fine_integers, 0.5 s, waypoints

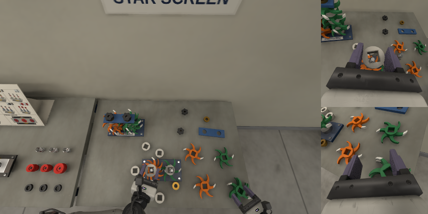R 104 -407 101, 79 42 -45, 47 -88 -1, 67. L 210 43 250, 85 -26 -46, -30 -96 0, 51. Base. Head 0 66. Camera 219 0 918, 41 0 -91, 0 -100 0
10416,-40653,10114,-24094,-5921,-14732,6696,21037,4347,25002,25265,-3845,15469,5075,0,0,0,17,11518

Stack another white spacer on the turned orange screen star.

10759,-44042,9853,-24139,-5876,-14759,6696,21055,4412,25008,25266,-3842,15460,4282,-5,3,-2,31,11518
